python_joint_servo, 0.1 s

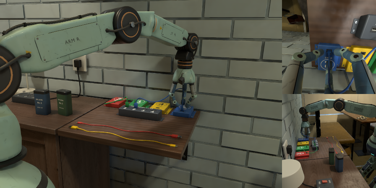R joints 31 62 36 5 75 -89, 575 -359 857, 0 0 -100, 54 84 0, 29, tips 0 -23 146, 20 11 147, -20 12 147. Torso joints 229. Base. Camera -418 -411 1159, 94 22 -26, 23 -97 1
arm.servo_j([0.543, 1.074, 0.621, 0.092, 1.301, -1.562])
arm.gripper.move(0.029)
arm.move_thumb(0.000, -0.023, 0.146)
arm.move_index(0.020, 0.011, 0.147)
arm.move_middle(-0.020, 0.012, 0.147)
torso.move(0.229)
base.move(0.000, 0.000, 0.000)

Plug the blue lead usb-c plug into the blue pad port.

arm.servo_j([0.545, 1.061, 0.613, 0.092, 1.322, -1.560])
arm.gripper.move(0.030)
